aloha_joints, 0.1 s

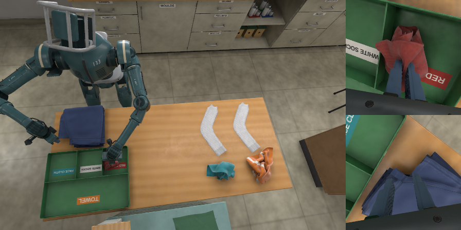R joints 83 54 -85 106 -94 91 -84, 448 -247 161, 0 0 -100, -70 -72 0, 30. L joints 82 14 -99 53 -75 66 34, 589 53 76, -1 -30 -95, 1 95 -30, 7. Torso joints 413. Base. Camera 828 318 1323, -37 12 -92, 13 99 8
[1.434, 0.245, -1.727, 0.924, -1.305, 1.161, 0.594, 0.06, 1.449, 0.949, -1.477, 1.856, -1.645, 1.585, -1.470, 0.27, 0.413, 0.000, 0.000, 0.000]

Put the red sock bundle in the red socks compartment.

[1.389, 0.299, -1.702, 0.925, -1.285, 1.125, 0.519, 0.06, 1.448, 0.950, -1.477, 1.855, -1.645, 1.585, -1.470, 0.27, 0.413, 0.000, 0.000, 0.000]
